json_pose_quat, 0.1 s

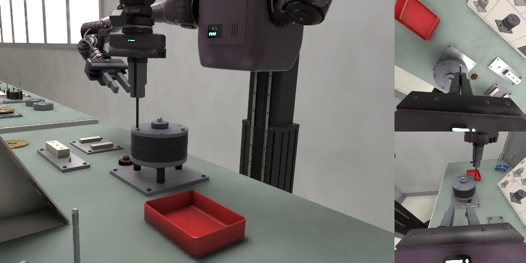R 385 -139 191, -1 88 -47, 100 1 0, 28. L 462 75 206, -1 0 -100, 50 -87 0, 5. Base. Camera 855 725 293, -64 -74 -22, -76 65 4
{"right": {"position": [0.385, -0.139, 0.191], "rotation": [0.367, -0.602, -0.609, -0.364], "gripper": 0.028}, "left": {"position": [0.462, 0.075, 0.206], "rotation": [0.001, 0.966, 0.259, -0.004], "gripper": 0.005}, "base": [0.000, 0.000, 0.000]}

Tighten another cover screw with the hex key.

{"left": {"position": [0.462, 0.074, 0.205], "gripper": 0.000}}
